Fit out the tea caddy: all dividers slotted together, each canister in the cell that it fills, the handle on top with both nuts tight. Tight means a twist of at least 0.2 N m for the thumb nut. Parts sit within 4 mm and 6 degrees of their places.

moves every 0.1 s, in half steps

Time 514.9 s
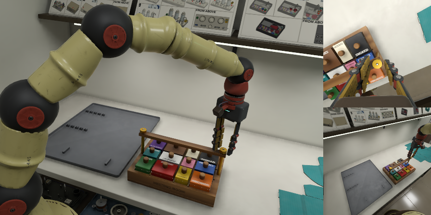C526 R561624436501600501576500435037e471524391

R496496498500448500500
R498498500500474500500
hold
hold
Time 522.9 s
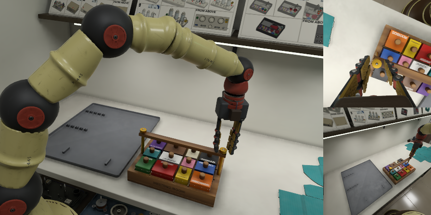C526 R561624436501600500400501494036e471524391

R498496500500486500500
R498496500500462500500
R498498500500442500500
R498498498500434498500
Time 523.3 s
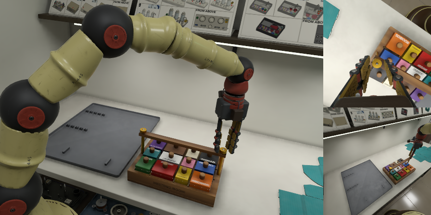C526 R561624436501600500404500472036e471524391

R498498498500432498500
R498496498500434500500
R498496500500448500500
R498496500500472500500
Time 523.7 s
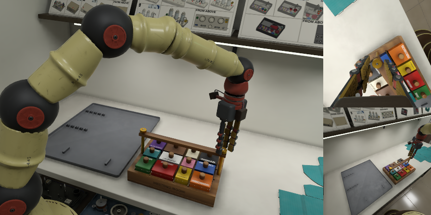C526 R561624436501600501425501434036e471524391

hold
hold
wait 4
R498496498500500500463
hold
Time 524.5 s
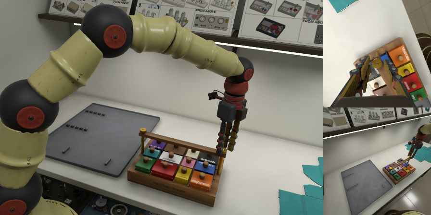C526 R561624436501600500427501431036e471524391

hold
hold
hold
hold
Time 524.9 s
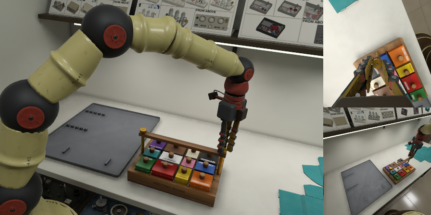C526 R561624436501600500427501431024e471524391

hold
hold
hold
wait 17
R498498500500504500500
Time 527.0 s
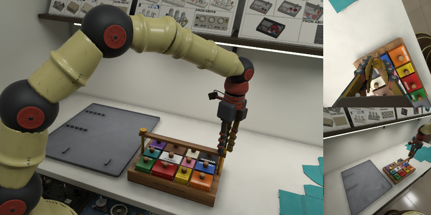C526 R561624436501600500427501431023e471524391

R498498500500514500500
R496498500500522500500
R496496500500524498500
R496496500500524498500
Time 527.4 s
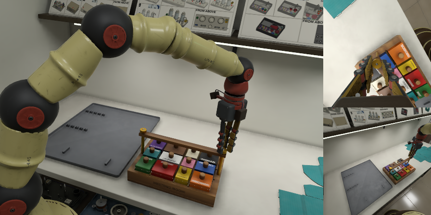C526 R561624435501600500419501441023e471524391

R498496500500524500500
R498496500500522500500
R498496500500516500500
R498496500500510500500
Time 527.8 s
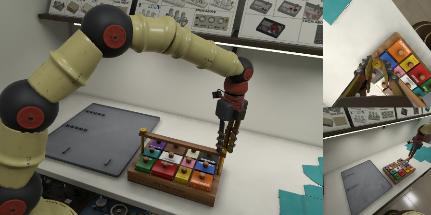C526 R561624436501600500412501452023e470524391

R498496500500508500500
R498496500502508500500
R498496500502510498500
R498496500500510498500
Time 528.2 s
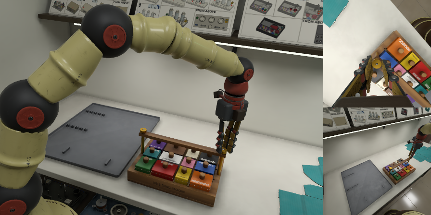C526 R561624436501600501410501457023e471524391

R498496500500508500500
R498496500500508500500
R498496500500498500500
hold
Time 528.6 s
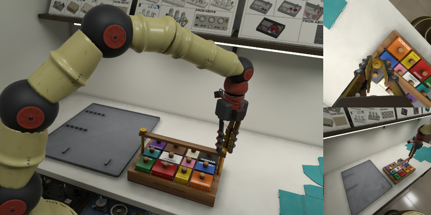C526 R561624436501600500409501459023e471524391

hold
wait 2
R498496500500500498515
R498496500500500498514
hold
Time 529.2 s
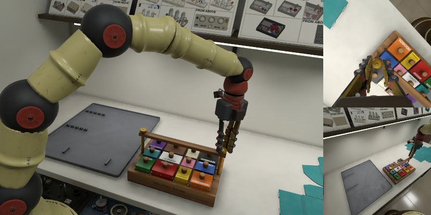C526 R561624436501600500409501458023e470524391

hold
hold
hold
R496498498
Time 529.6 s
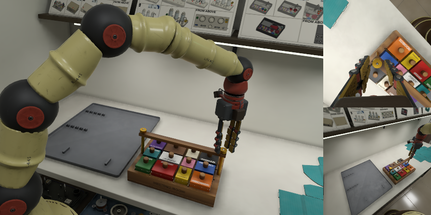C526 R561624436501600500409501458037e470523391

hold
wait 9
R498496500500500500463
R498496502
hold
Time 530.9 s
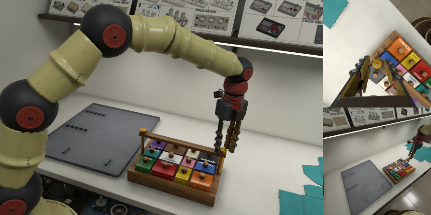C526 R561624436501600500409501458037e470523391

hold
hold
hold
hold
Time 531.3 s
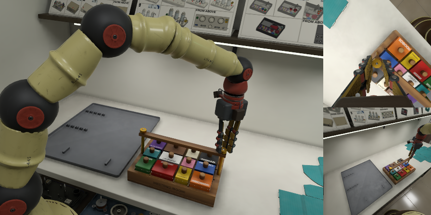C526 R561624436501600500409501458024e470524391

hold
hold
hold
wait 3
R498496500500502500500
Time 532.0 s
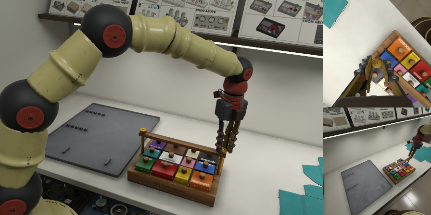C526 R561624436501600500409501458023e470524391

R498496500500506500500
R498496500502510500500
R498496500502510500500
hold
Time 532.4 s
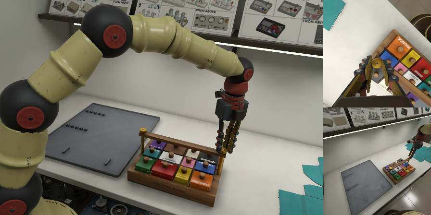C526 R561624436501600500407501463023e471524391

R498496500500504498500
hold
hold
R498496500500504500500
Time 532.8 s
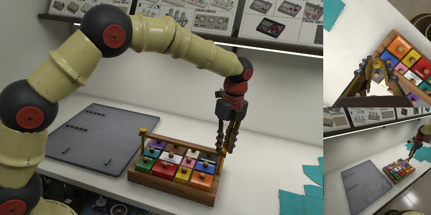C526 R561624436501600500407501464023e470524391

R498496500500508500500
R498498500500510500500
R498498500500510500500
hold
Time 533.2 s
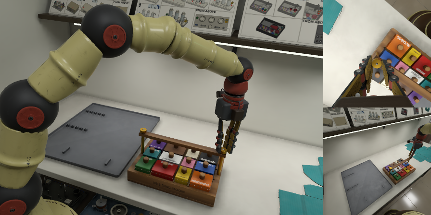C526 R561624436501600500405501470023e471524391

R498498500500504500500
hold
hold
R498498500500504498500
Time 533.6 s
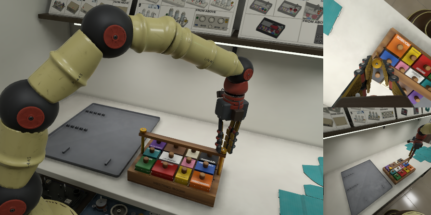C526 R561624436501600500404501471023e471524391

R498496500500508498500
R498496500500510500500
R498496500502510500500
R498496500502508500500
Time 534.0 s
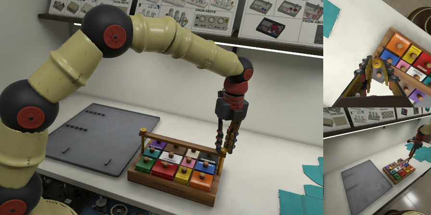C526 R561624436501600500403501477023e471524391

hold
hold
R498496500500504500500
R498496500500508500500
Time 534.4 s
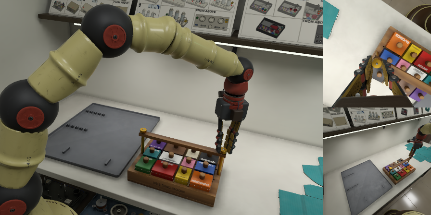C526 R561624436501600500402501479023e471524391

R498496500500510500500
R498496500500510498500
hold
hold
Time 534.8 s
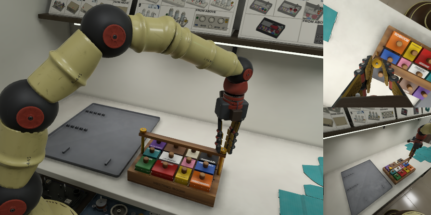C526 R561624436501600500401501484023e470524391

R498496500500502500500
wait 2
R498496498500512500500
R496496498500522500500
R496496498500528500500
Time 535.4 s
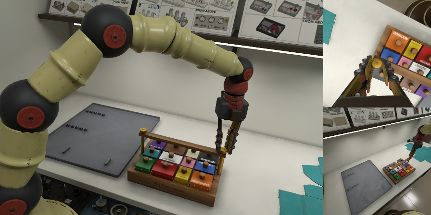C526 R561624436501600500400501491023e470524391

R496496498500530500500
R496496498500530500500
R496496498500530500500
R496496498500524500500
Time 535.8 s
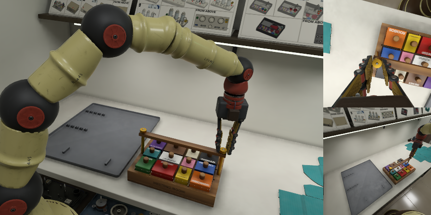C526 R561624436501600500401501510023e470523391

R498496500500500500500
hold
hold
hold
hold
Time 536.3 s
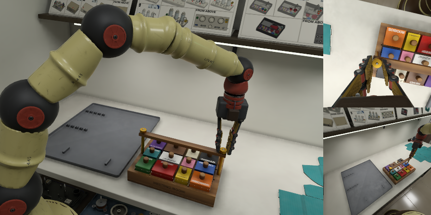C526 R561624436501600500401501511023e470524391

hold
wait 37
R496496498500504500500
R496496498500516500500
R496496498500528500500
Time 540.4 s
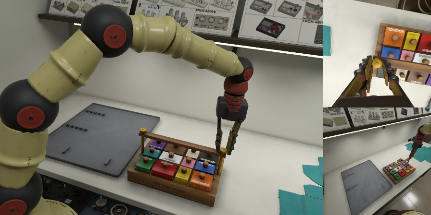C526 R561624436501600500401501516023e470524391

R496496500500532500500
R496496500500524500500
R496496500500516500500
R496496500500514500500
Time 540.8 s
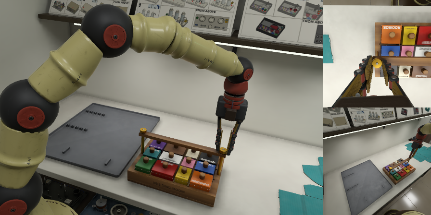C526 R561624436501600500405501530023e470524391

R496496500500514500500
R498496500500514500500
R498496500500512500500
R498496500500512500500
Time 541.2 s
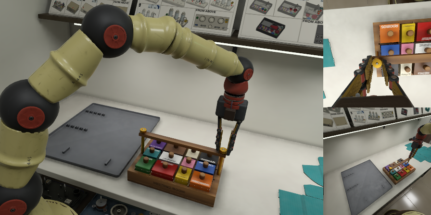C526 R561624436501600500407501538023e471524391

R498496500500498500500
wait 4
R498496500500500500514
hold
hold
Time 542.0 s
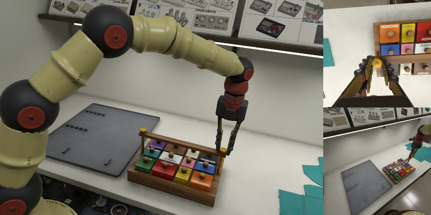C526 R561624436501600500407501536023e471524391

hold
hold
hold
hold
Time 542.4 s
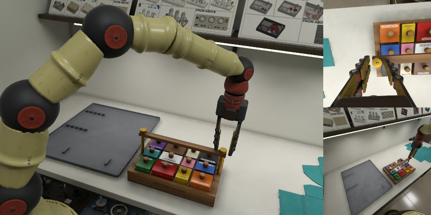C526 R562624436501600500407501536037e471524391

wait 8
R496498498500498500500
hold
R496496498500498500500
hold
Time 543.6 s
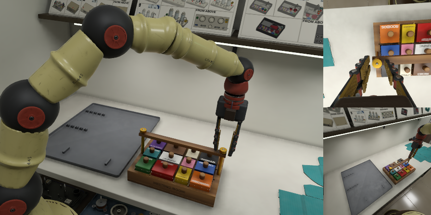C526 R561624436501600500407501536037e471524391

hold
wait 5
R496498502500498500463
hold
hold
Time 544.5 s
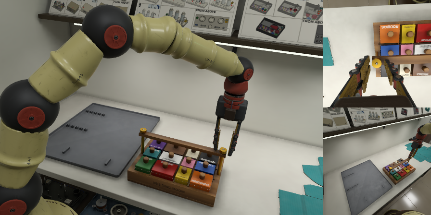C526 R561624436500600500406500534037e471524391

R498496498
hold
hold
hold
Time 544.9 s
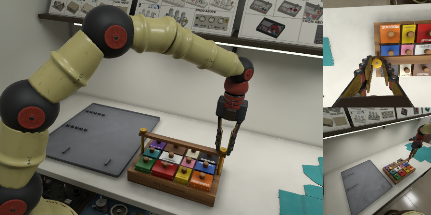C526 R561624436500600500406500534024e471524391

hold
hold
hold
hold
hold
hold
hold
hold
hold
R498496500
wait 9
R498496500500504498500
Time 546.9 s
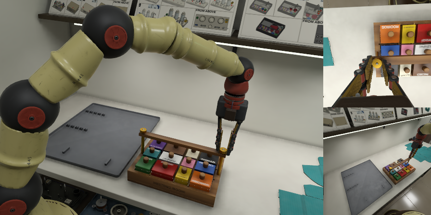C526 R561624436500600500406500534023e471524391

R498496500500512498500
R498496500500518500500
R496496500500520500500
R496496500500516500500
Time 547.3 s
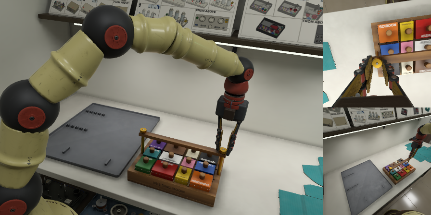C526 R561624436501600500410501544023e471524391

R496496500500510500500
R496496500500508500500
R496496500500510500500
R496496500500510500500
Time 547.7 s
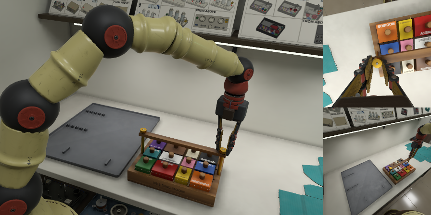C526 R561624436501600500413501548023e471524391

R496496500500508500500
R496496500500500500500
hold
hold
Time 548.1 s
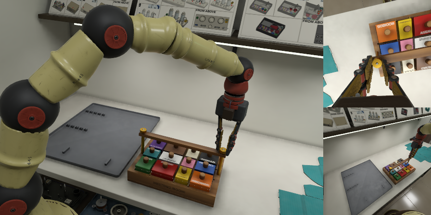C526 R561624436501600500413501549023e471524391

hold
hold
R496496500500500500514
R496496500500500500513
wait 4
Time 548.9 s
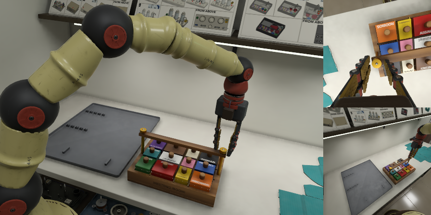C526 R561624436501600500413501549037e471524391

hold
hold
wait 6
R498474500500498500500
R492452501500496500500
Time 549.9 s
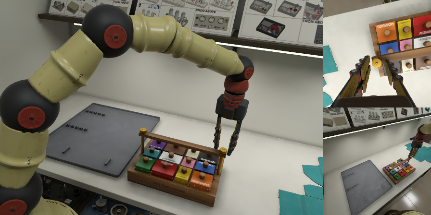C526 R561622436501600500412501548036e471524391

R475452507502484500500
R454472515500470500500
R443490520500462500500
R443494522500460500504
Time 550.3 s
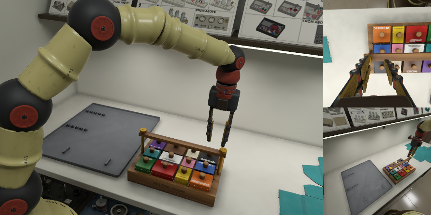C526 R553617439501600500405501530036e464520390

R441496519500460500500
R444496518500460500500
R444494518500460500500
R444496518500460502505
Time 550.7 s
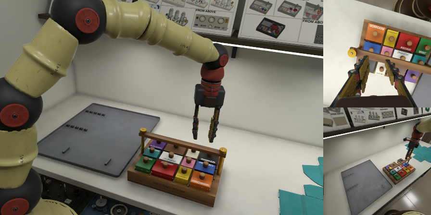C526 R542617443501600500400501502042e457517389

R443498520500460502497
R443498520500460502500
R444498518500460500500
R444496518500460500507
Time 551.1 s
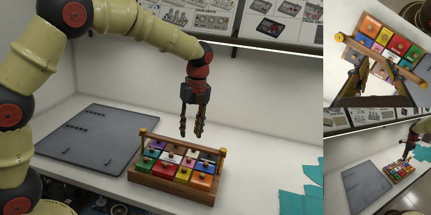C526 R531617447501600500403501474040e451515388

R444498516500460500500
R444496516500460502500
R442498517500460502500
R442498517500460502500
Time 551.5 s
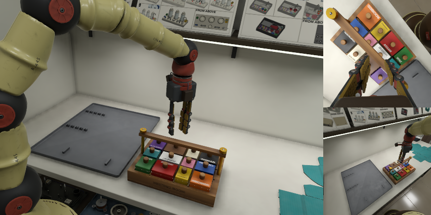C526 R519617451501600500414501448039e444513387

R442500517500460500500
R444498516502460500500
R446498516502460502500
R446498518500460502505
